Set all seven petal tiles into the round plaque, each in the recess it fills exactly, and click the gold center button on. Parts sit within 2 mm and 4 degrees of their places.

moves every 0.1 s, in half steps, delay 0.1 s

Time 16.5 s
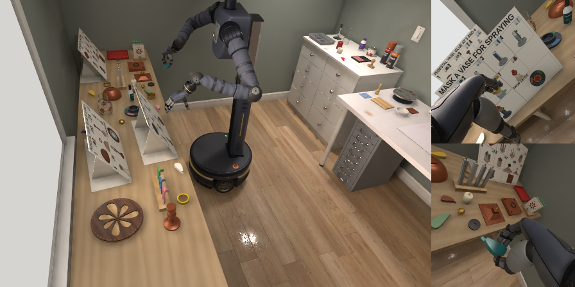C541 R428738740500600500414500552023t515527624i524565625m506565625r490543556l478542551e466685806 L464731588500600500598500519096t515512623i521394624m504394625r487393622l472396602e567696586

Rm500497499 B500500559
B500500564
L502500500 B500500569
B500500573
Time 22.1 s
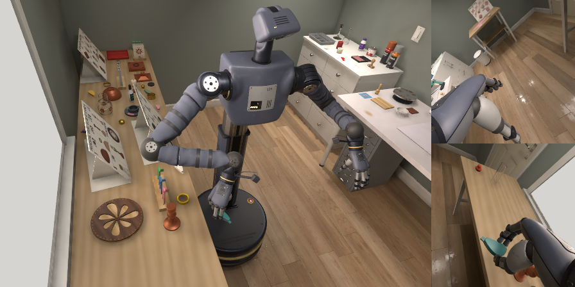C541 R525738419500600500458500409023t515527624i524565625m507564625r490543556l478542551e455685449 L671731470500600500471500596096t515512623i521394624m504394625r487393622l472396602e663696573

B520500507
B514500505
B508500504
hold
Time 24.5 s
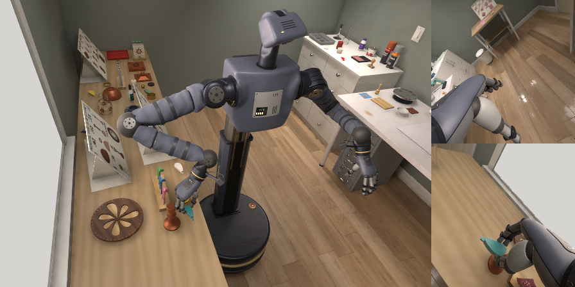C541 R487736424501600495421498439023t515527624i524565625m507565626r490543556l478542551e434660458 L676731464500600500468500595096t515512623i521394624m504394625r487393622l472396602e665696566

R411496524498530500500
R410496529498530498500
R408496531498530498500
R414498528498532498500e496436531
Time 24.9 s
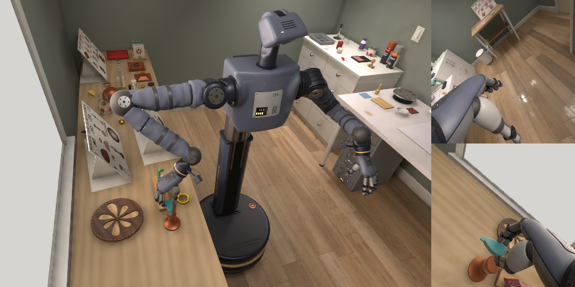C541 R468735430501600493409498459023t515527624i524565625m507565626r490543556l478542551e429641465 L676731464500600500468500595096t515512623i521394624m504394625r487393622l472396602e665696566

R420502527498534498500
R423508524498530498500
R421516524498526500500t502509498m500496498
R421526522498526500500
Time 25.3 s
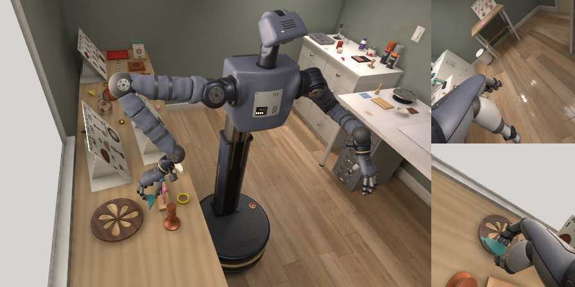C541 R449736436500600490402498482023t515527624i524565625m507565626r490543556l478542551e429629471 L676731464500600500468500595096t515512623i521394624m504394625r487393622l472396602e665696566

R421534522498526500500
R427542523498526498500
R435544522498526498500
R448536517500522500500e495522505
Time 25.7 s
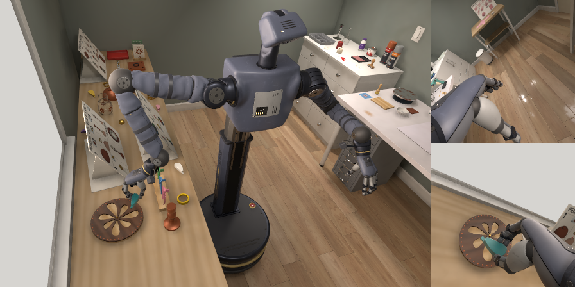C541 R432743441499599488400499501023t516527624i524565625m507565625r490543556l478542551e429627471 L676731464500600500468500595096t515512623i521394624m504394625r487393622l472396602e665696566

R462526512500516500500
R475516509498510500500e496514509
R483508506500506500500
hold
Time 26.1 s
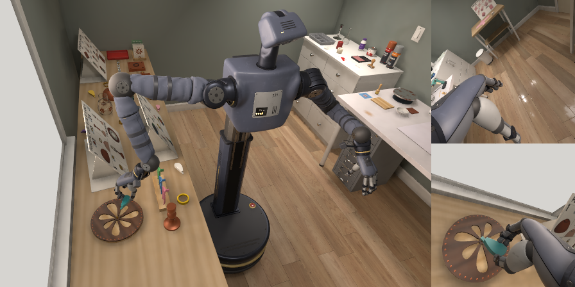C541 R423750444498599488401499515023t516527624i524565625m507565625r490543556l478542551e428631473 L676731464500600500468500595096t515512623i521394624m504394625r487393622l472396602e665696566

hold
hold
R494500509498500500500e497502513
R486500519498498500500e495500524
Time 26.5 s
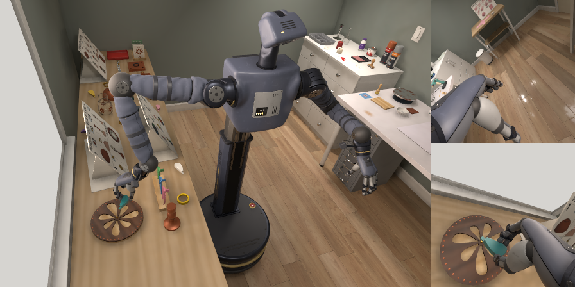C541 R422750444498599488401500516023t516527624i524565625m507565625r490543556l478542551e428631473 L676731464500600500469500595096t515512623i521394624m504394625r487393622l472396602e665696566

R479500527496496501500e494498532
R474502532496496503500e494498538
R481500526498496500500
R489500517e498498519
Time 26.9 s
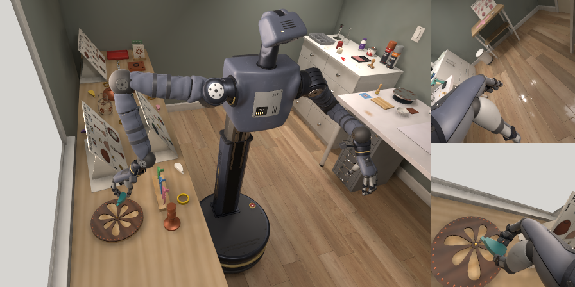C541 R418750449497599486401499514023t516527624i524565625m507565625r490543556l478542551e427631479 L676731464500600500468500595096t515512623i521394624m504394625r487393622l472396602e665696566

hold
hold
R500500500
hold
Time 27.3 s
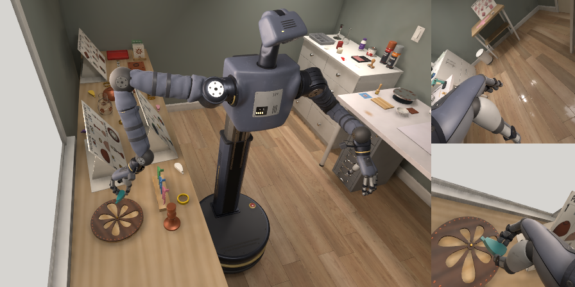C541 R416750451498599486401499512023t516527624i524565625m507565625r490543556l478542551e426631482 L676731464500600500468500595096t515512623i521394624m504394625r487393622l472396602e665696566

R500500500
R500508500e500510500 L500508500e502512500
R500524500e500526500 L500524500e502528500
R500538500e500540500 L500540500e500540500
R500548500e499548494 L500550500e498544500
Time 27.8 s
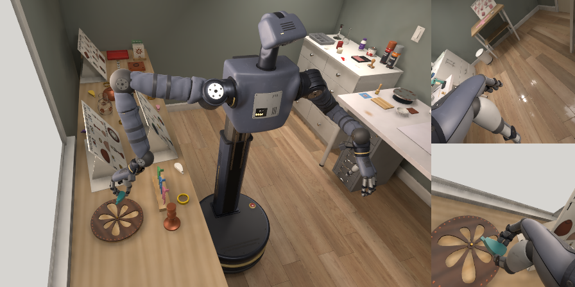C541 R416753451498599486401499512023t516527624i524565625m507565625r490543556l478542551e426634482 L676733464500600500468500595096t515512623i521394624m504394625r487393622l472396602e665699566

R500552500e500552492 L500552500e496546501
R500546500e499546496 L500544500e498542500
R502540500e500540500 L500540500e500540500
R500538502e500540502 L500538500e500540500
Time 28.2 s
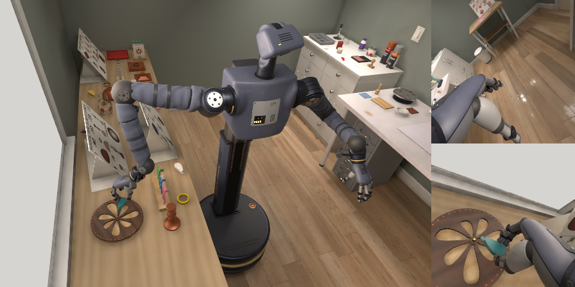C541 R416764451498599486401499512023t516527624i524565625m507565625r490543556l478542551e426644480 L676744464500600500468500595096t515512623i521394624m504394625r487393622l472396602e664708566

R500530502e499534506 L500532500e504538499
R500516500e500520510 L500516500e506526499
hold
hold
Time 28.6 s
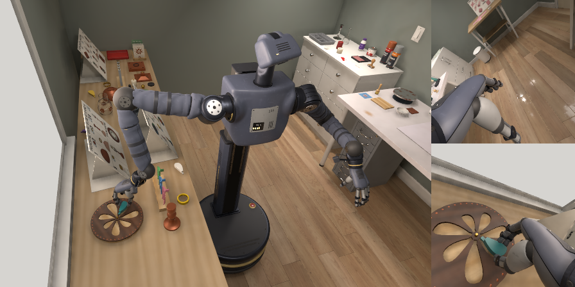C541 R416771451498599486401499512023t516527624i524565625m507565625r490543556l478542551e426651482 L676751464500600500469500595096t515512623i521394624m504394625r487393622l472396602e665716566

hold
hold
R500504498
R502506498498498502500
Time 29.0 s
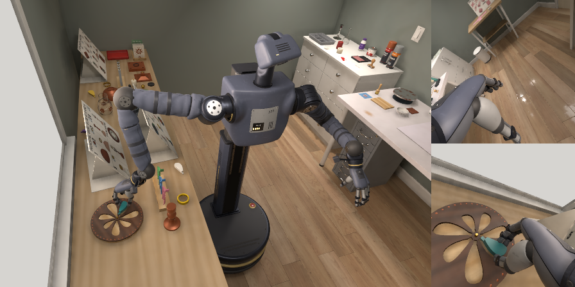C541 R416770451498599486401499512023t516527624i524565625m507565625r490543556l478542551e426651482 L676750464500600500469500595096t515512623i521394624m504394625r487393622l472396602e665716566

R502508500e498512502
R500508500
hold
hold
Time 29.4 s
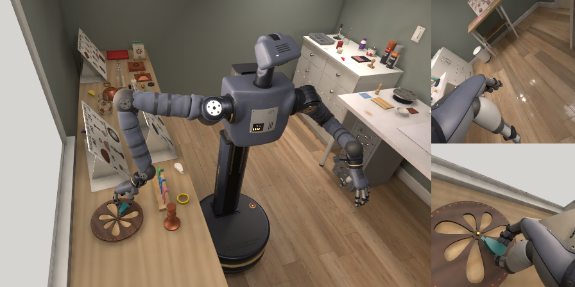C541 R416772451497599485401498512023t516527624i524565625m507565625r490543556l478542551e426653482 L676751464500600500468500595096t515512623i521394624m504394625r487393622l472396602e665717566

hold
R498500498
R498502498
hold
R500504498
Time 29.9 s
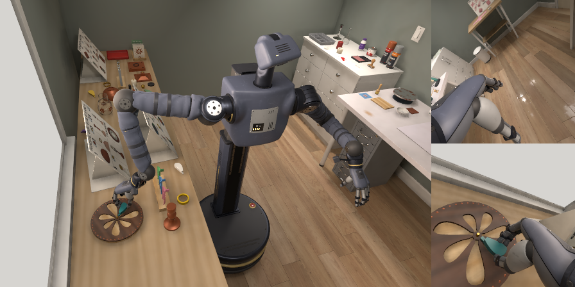C541 R416772450497599485401498512023t516527624i524565625m507565625r490543556l478542551e426653481 L676751464500600500469500595096t515512623i521394624m504394625r487393622l472396602e665716566

R500504498
R502506498
R502506498
R500508498e497508505
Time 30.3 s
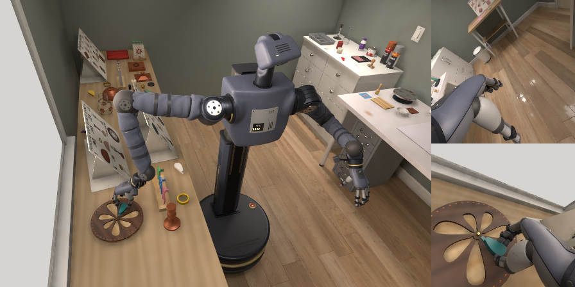C541 R416773450497599485401498512023t515527624i524565625m507565625r490543556l478542551e426654481 L676751464500600500469500595096t515512623i521394624m504394625r487393622l472396602e665716566

hold
hold
hold
R500504498502500498500
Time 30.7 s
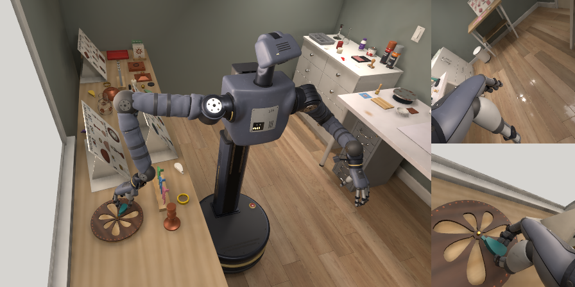C541 R416774450497599485401498512023t515527624i524564625m507564624r490543556l478542551e426655481 L676751464500600500469500595096t515512623i521394624m504394625r487393622l472396602e665716566

hold
hold
R502504500
R502502502
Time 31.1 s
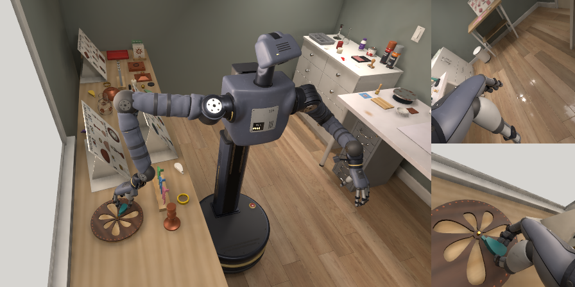C541 R416774450497599486401499512023t515527624i524564625m507564624r490543556l478542551e426655482 L676751464500600500468500595096t515512623i521394624m504394625r487393622l472396602e665716566

R502502502504500499500
R500502500505500497500
R500502498507500496500
R500504498507500496500
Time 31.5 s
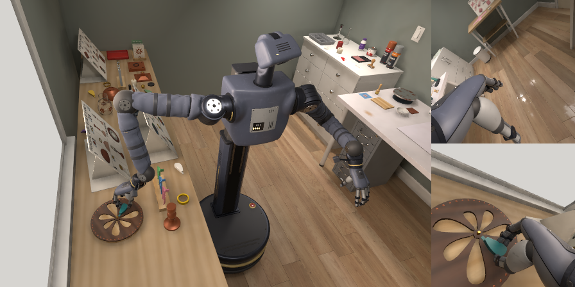C541 R416774450498599488401500511023t516527624i524565625m507564624r490543556l478542551e426655482 L676751464500600500468500595096t515512623i521394624m504394625r487393622l472396602e665716566

hold
Rt500510498i499496499m499498500
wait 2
Rt500507498i500496499
Rt500502500i500499500m500499500
Rt500499500i500501500m500501500
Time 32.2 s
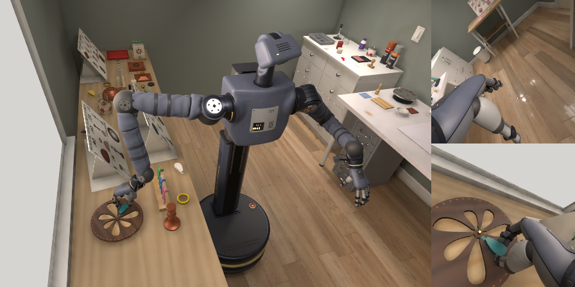C541 R416774450499600491401500511023t515527624i523565625m506565624r490543556l478542551e426655481 L676751464500600500468500595096t515512623i521394624m504394625r487393622l472396602e665716566

Rt500498500i500502500m500502500
Rt500497500i500503500m500504500
Rt500495500i500504500m500505500
Rt500492500i500506500m500508501r500498503l500498504
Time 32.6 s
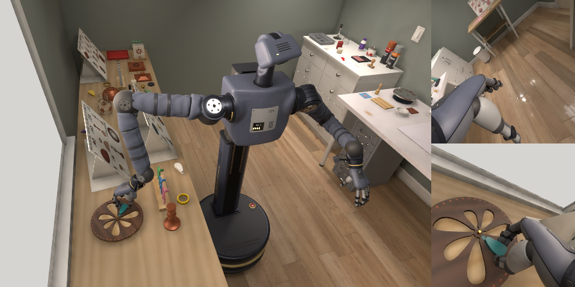C541 R416774450499600491401500511026t515526624i524567625m506566624r490543556l478542551e426655481 L676751464500600500468500595096t515512623i521394624m504394625r487393622l472396602e665716566

Rt500492500i500507500m500509501r500499503l500499503
Rt500493500i500506500m500508502r500498507l501498506
Ri500502500m500507502r500500504l501500503
Rt500501500m500507502r500500504l500500503
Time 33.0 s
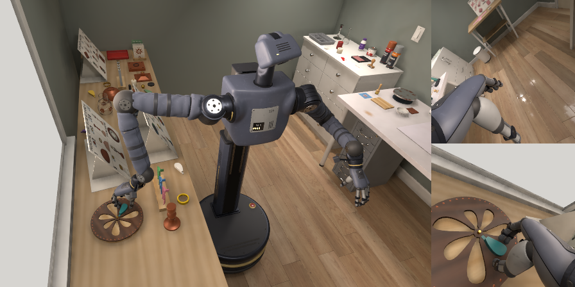C541 R416774450499600491401500511041t515518624i524575625m506572624r490541560l478540555e426655481 L676751464500600500468500595096t515512623i521394624m504394625r487393622l472396602e665716566

Rt500503500i500499500r500500502l500500502
Ri500499500m500507502r500500502
hold
Rm500506503r500499501l500500501
R498502500r500499501
R498494500r500499501l501499501 L500490500
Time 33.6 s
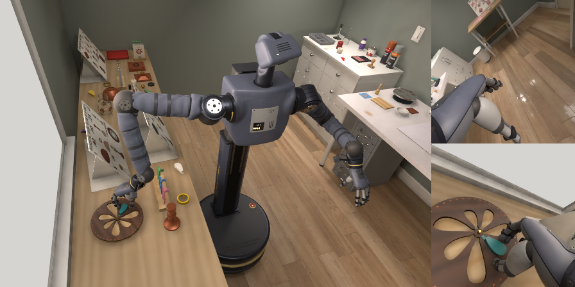C541 R416774450499600491401500511040t515519624i524574625m506574625r490541565l478540559e426655481 L676751464500600500468500595096t515512623i521394624m504394625r487393622l472396602e665716566

R498480500e501478504 L500474500e502480500
R498464500m501500500e500462502 L498460500e502464500
R500452500m500496498e499454506 L500454500e502458500
R502454500m500495498e499456506 L500456500e502460498
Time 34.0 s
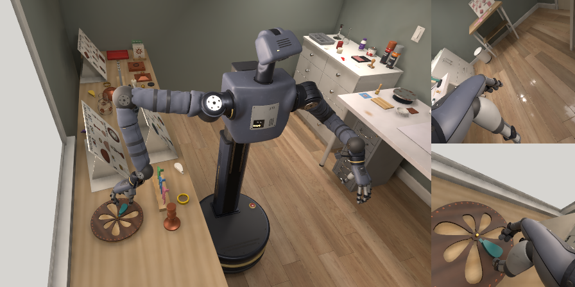C541 R416769450499600491401500511042t515519624i524574625m506579627r490540566l479539559e426650482 L676745464500600500469500595096t515512623i521394624m504394625r487393622l472396602e665712566

R500460500e500460500 L500460500e500460500
R498462500e500462498 L500462500e498460500
R498458500m500499500e500458500 L500458500e500458500
R500460500e500458498 L500460500e500460500
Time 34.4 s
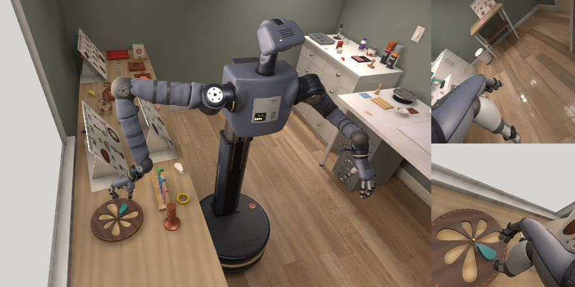C541 R416758450499600491401501511040t515519624i524574625m506574625r490540566l479539559e426641483 L676735464500600500469500595096t515512623i521394624m504394625r487393622l472396602e666703566

R500468502e501466494 L500468500e498462500
R500480500e500476490 L500482500e494470501
hold
hold
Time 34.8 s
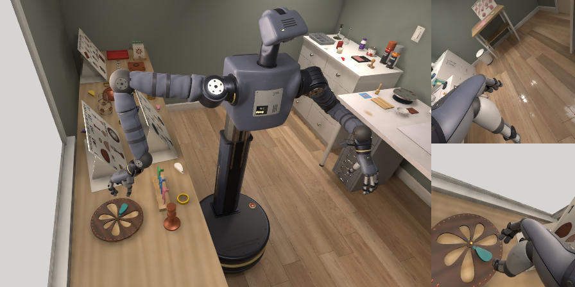C541 R416752450499600491401501511039t515519624i524574625m506574625r490540566l479539559e426633482 L676729464500600500469500595096t515512623i521394624m504394625r487393622l472396602e665694566

R500500500
hold
hold
R507494496500496500500
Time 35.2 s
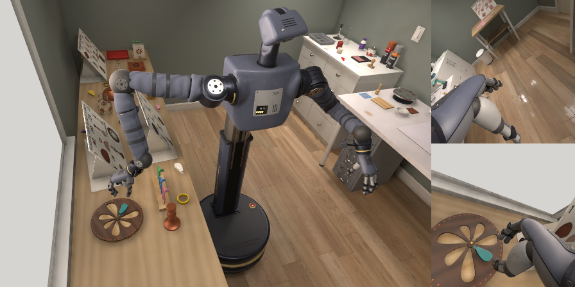C541 R416753450499600491401501511039t515519624i524574625m506574625r490540566l479539559e426633481 L676729464500600500468500595096t515512623i521394624m504394625r487393622l472396602e665694566

R514490491502492500500
R529484484504484501500
R542476477504478501500
R553468471504472501500
